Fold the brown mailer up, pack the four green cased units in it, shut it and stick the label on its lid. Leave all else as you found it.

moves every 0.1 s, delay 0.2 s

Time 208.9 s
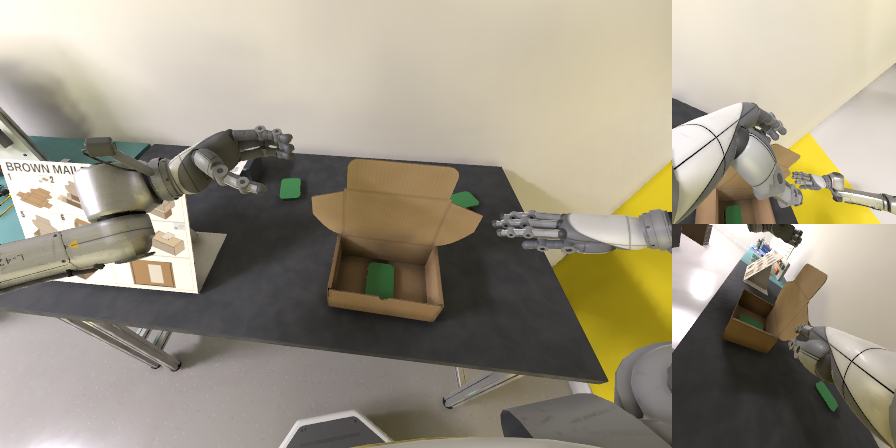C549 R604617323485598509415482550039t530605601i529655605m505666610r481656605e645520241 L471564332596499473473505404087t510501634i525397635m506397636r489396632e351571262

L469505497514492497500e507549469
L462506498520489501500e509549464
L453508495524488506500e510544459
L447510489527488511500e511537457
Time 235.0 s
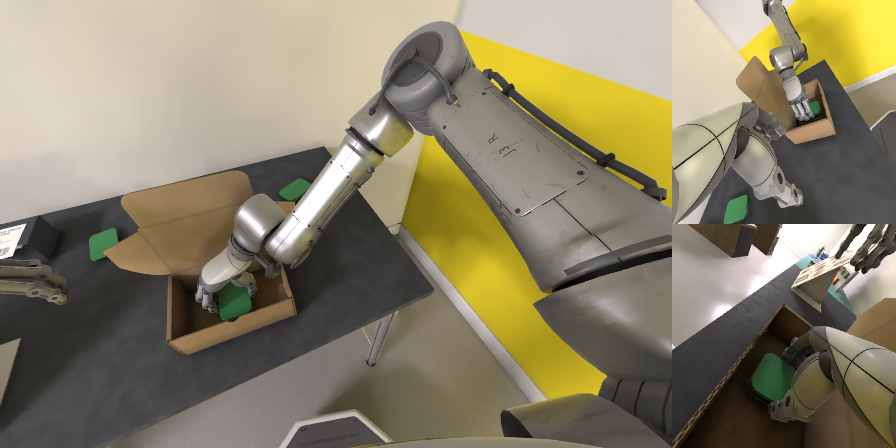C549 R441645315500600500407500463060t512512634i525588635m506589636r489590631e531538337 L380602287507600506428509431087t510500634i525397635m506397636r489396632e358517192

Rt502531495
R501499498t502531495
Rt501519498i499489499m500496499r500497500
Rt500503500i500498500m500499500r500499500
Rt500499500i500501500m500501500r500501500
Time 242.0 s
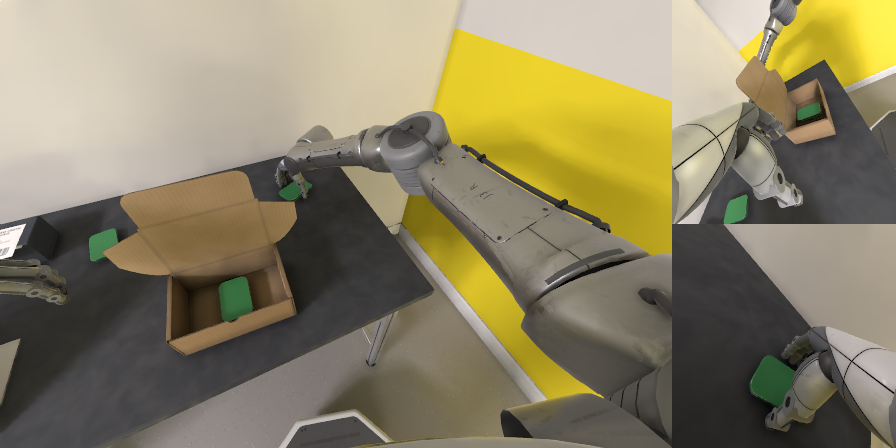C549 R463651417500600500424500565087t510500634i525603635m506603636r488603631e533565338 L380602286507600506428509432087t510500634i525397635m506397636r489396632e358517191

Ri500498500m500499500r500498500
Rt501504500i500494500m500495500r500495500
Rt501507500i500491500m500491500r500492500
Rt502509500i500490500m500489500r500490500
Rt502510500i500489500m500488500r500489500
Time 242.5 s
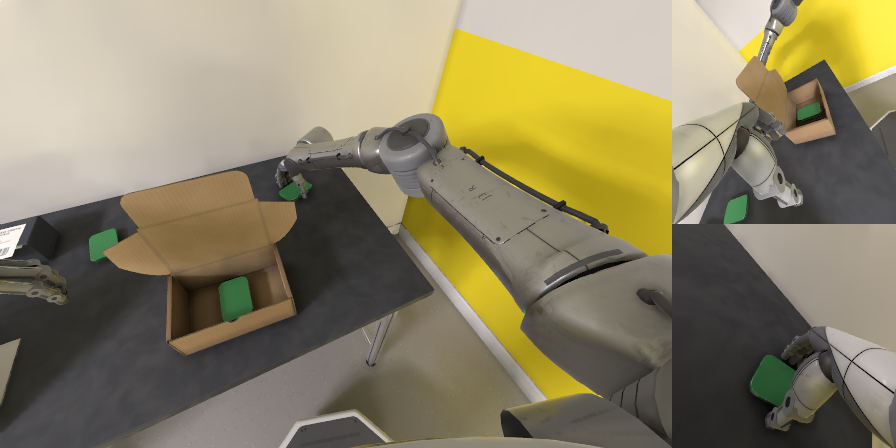C549 R462651417500600500424500565082t511502634i525599635m506600635r488600631e533565338 L380602287507600506428509432087t510500634i525397635m506397636r489396632e358517191

Rt502510500i500494500m500489500r500489500
Rt499497500i500495500m500495500r500495500
Rt500504500i500497500m500499500r500499500
Rt501517499i499492500m500498499r500499500
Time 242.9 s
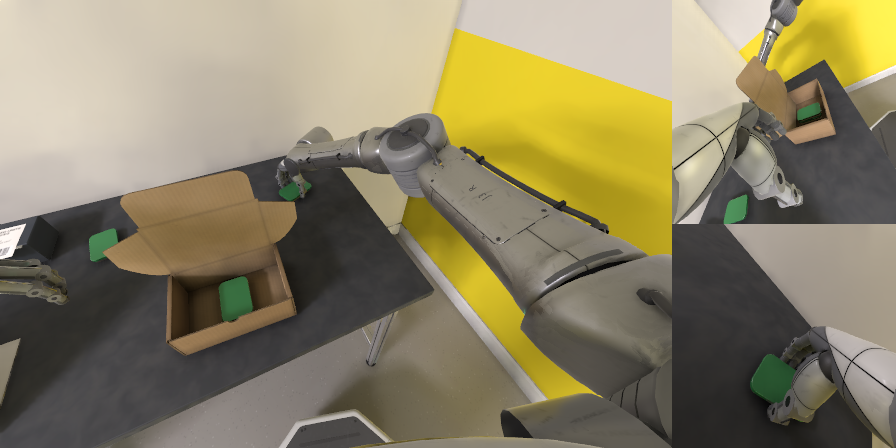C549 R462651417500600500424500565064t512508634i525589635m506588636r488588632e533565338 L380602287507600506428509432087t510500634i525397635m506397636r489396632e358517191

Rt502530496i499488499m500495499r500498500
Rt502531495i499485498m500493498r500496499
Rt502531495i499483498m500490499
Rt502530495i499482497m500489498
Rt502530495
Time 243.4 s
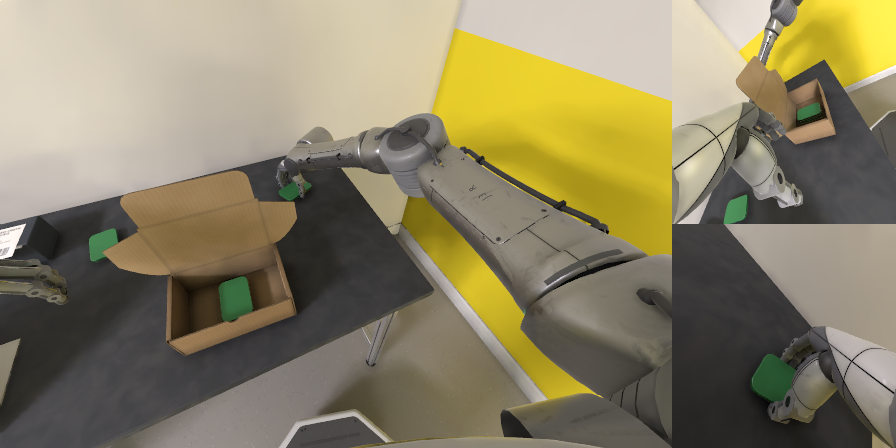C549 R462651417500600500424500565061t512511634i525588635m506589635r488589631e533565338 L380602287507600506428509432087t510500634i525397635m506397636r489396632e358517191

Rt502530495
Rt502531495m500491499
Rt502531495
Rt502531495i499483498
Rt502531495
Rt502531495
R502498498t502531495
R502495498t502531495
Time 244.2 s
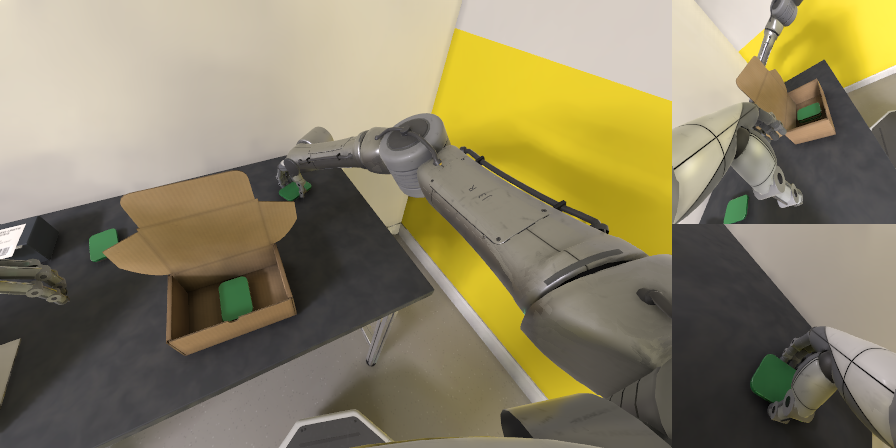C549 R462651417500600500424500565060t512511634i525587635m507588635r488589631e533565338 L380602286507600506428509432087t510500634i525397635m506397636r489396632e358517191

R502489498t502531495
R501478498t502531494
R501467497t502531494
R502457497t502531494e507467504
R504453496t502530495
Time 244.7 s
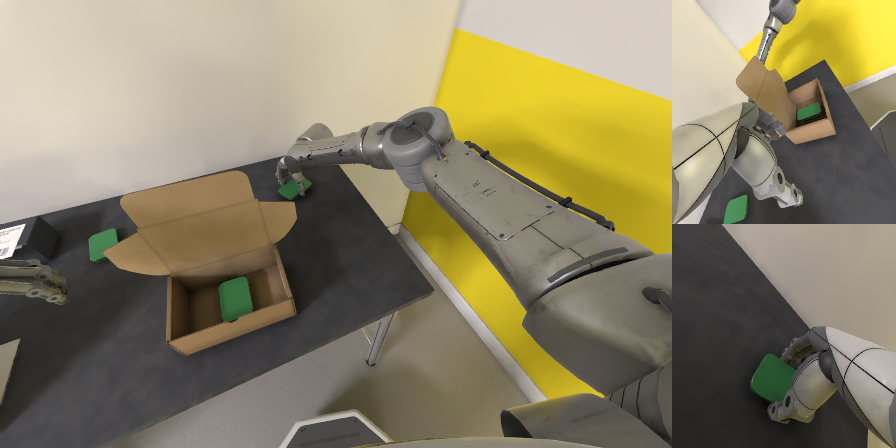C549 R463647417500600500424500565060t512511634i525587635m507588635r488589631e534562338 L380602286507600506428509432087t510500634i525397635m506397636r489396632e358517191

R509455491500498500500t502530495m499490498
R516463484500496500500t502530495
R527473474499493500500t502531495e536465501
R536483466499491500500t502531495e543466498
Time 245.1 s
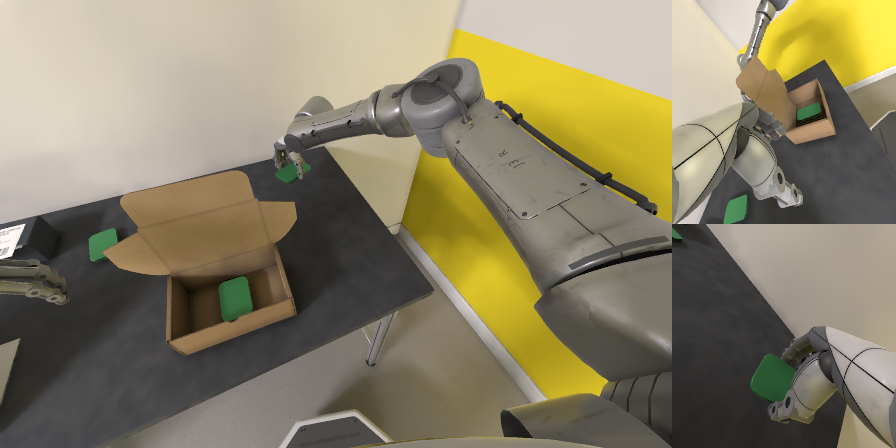C549 R464629416500600501423500564060t512511634i525588635m507588635r488589631e540546340 L380602286507600506428509432087t510500634i525397635m506397636r489396632e358517191

R543491459499489500500t502530495e549470495
R546496455499488500500t502530495
R547498453499488500500t502531495
R545499451499488500500t502531495e550485488
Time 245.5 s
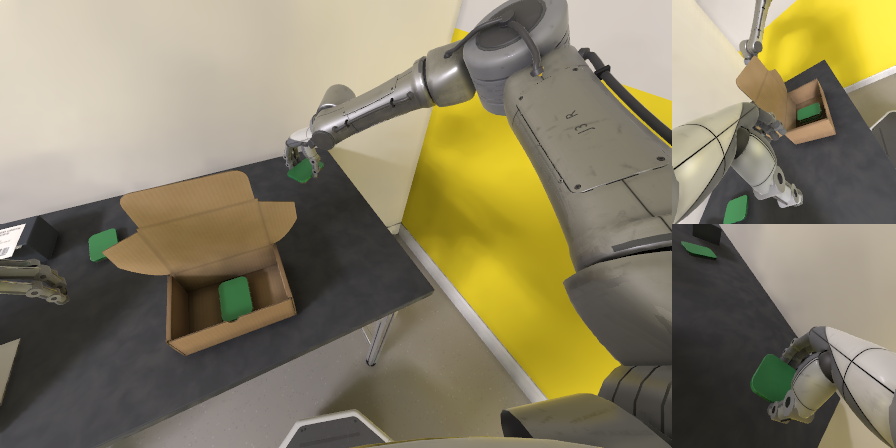C549 R477622403500600501416500555060t512511634i525588635m506588635r488589631e558529339 L380602286507600506428509432087t510500634i525397635m506397636r489396632e358517191

R541500448499488500500t501531495e552496487
R536501445499488500500t501530495e552502485
R530501442499487500500t501530495e545502484
R523500440499487500500t501531495e537499484
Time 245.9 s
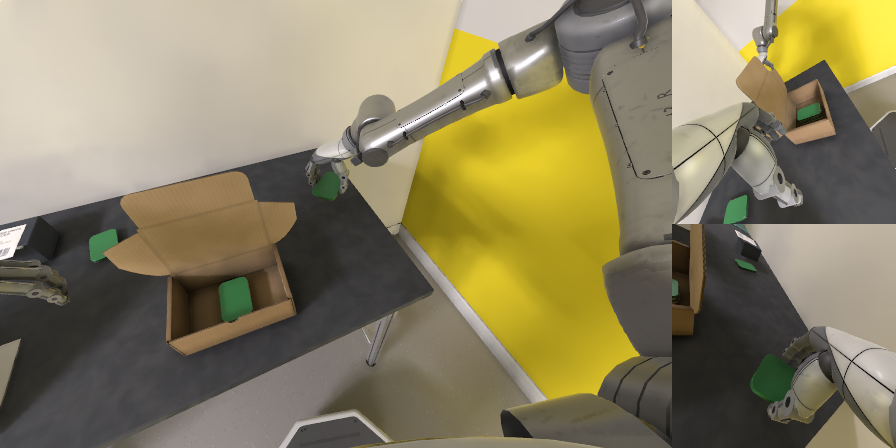C549 R495621384500600501408499539060t512511634i525588635m506588635r488589631e580522334 L379602287507600506428509432087t510500634i525397635m506397636r489396632e358517191

R515501438498488500500t501531495e528502487
R508502438498488500500t501531495e520504490
R496501443499487500500t501530495
R485501450499487500500t501530495
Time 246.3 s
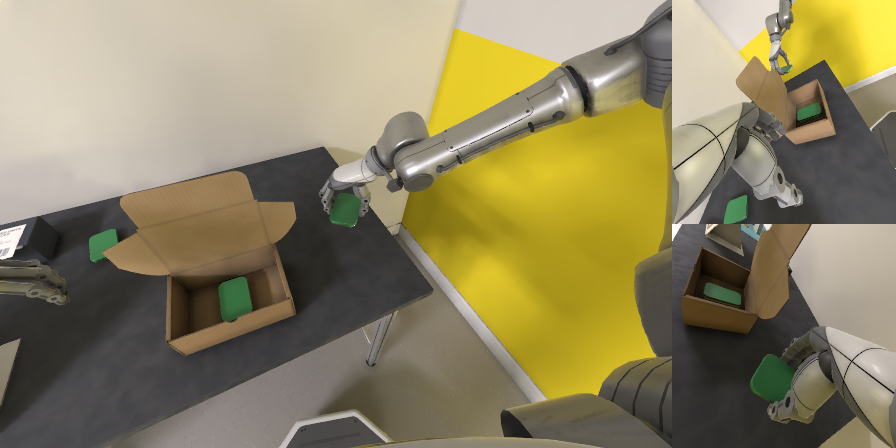C549 R505621360500600501403499522060t512511634i525588635m506588635r488589631e599524327 L379602287507600506428509432087t510500634i525397635m506397636r489396632e357517192

R471502457499487500500t501531495
R460502463499487500500t501531495
R450501470499488500500t501531495
R444500474499488500500t501530495
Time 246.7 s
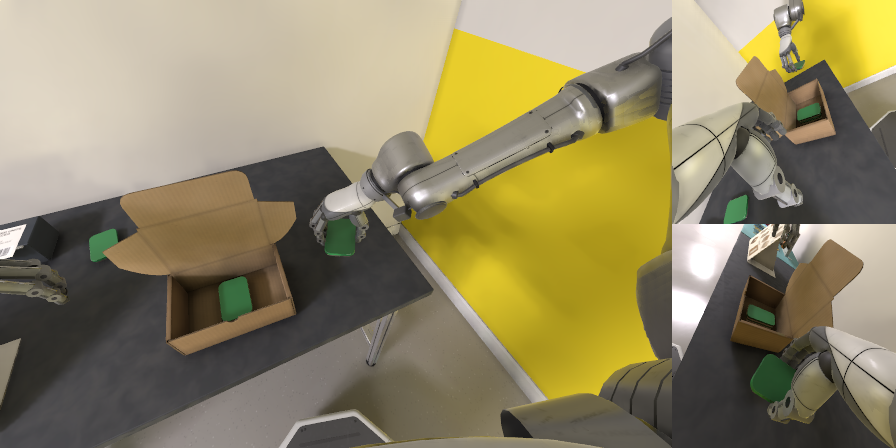C549 R497622337500600501400500502060t512511634i525587635m506588635r488589631e596528330 L379602287506600506428509432087t510500634i525397635m506397636r489396632e357517192

R441499475500488500500t501530495m500490498e437500520
R441499475500488501500t501531495e432496514
R441500475500488501500t501531495e431494509
R441500476500488501500t501531495
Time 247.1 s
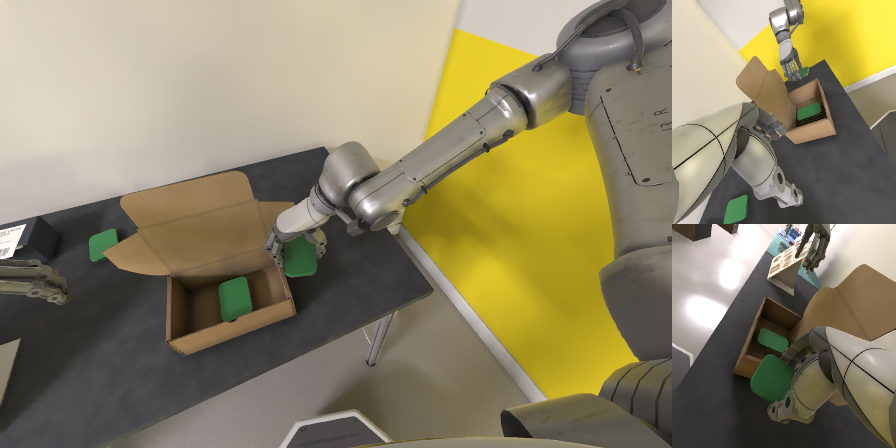C549 R476622328501600500401501486060t512511634i525587635m506588635r488589631e577529336 L379602287506600505428508432087t510500634i525397635m506397636r489396632e358517192

R441499476500488501500t501530495
R445499478501489501500t501530495r501496500
R466498486501493501500t501531495
R488498495t501531495
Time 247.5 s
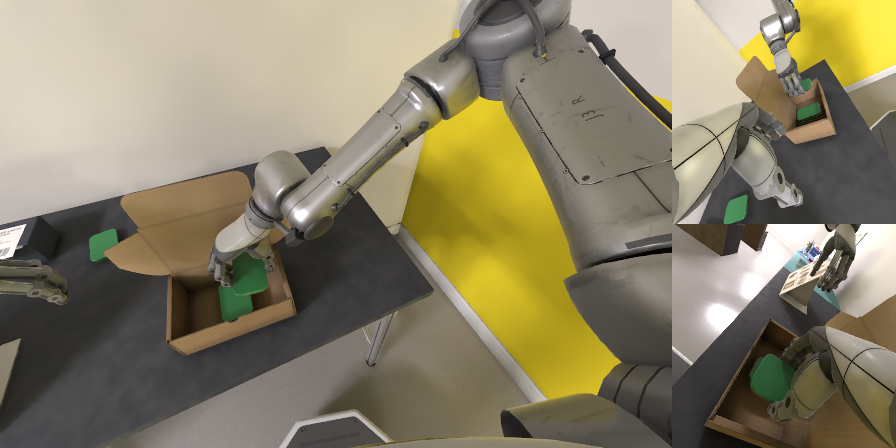C549 R451623317501600499405501469060t512511634i525587635m506588635r488589631e547524337 L379602287506600505428508431087t510500634i525397635m506397636r489396632e358517192

Rt501530495r500496500
Rt501530495
Rt501530495
Rt501531495
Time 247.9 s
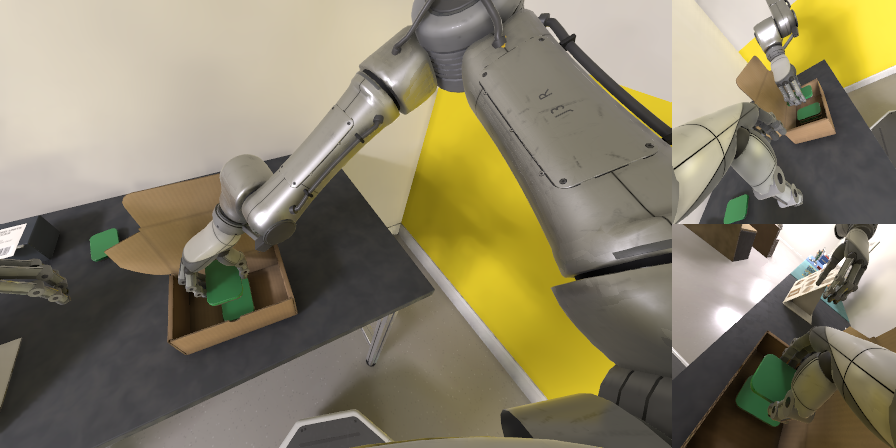C549 R442623314501600500407501463060t512511634i525587635m506588635r489589631e536522335 L380602287507600506428509432087t510500634i525397635m506397636r489396632e358517192

Rt501531495
R500499499t501531495
Rt501530495
Rt501530495
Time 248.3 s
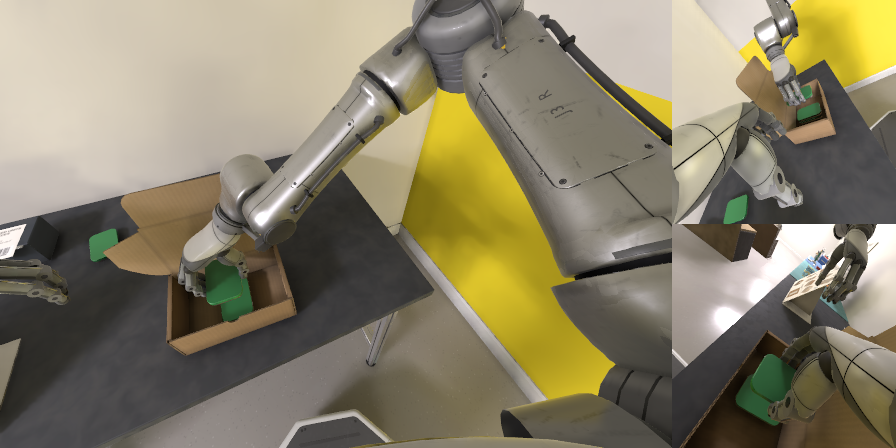C549 R442623314500600500407500463060t512511634i525587635m506588635r489589631e536522335 L380602287507600506428509432087t510500634i525397635m506397636r489396632e358517192

R502499498t501531495
Rt501531495
R501506499t501531495
R500519500t501530495
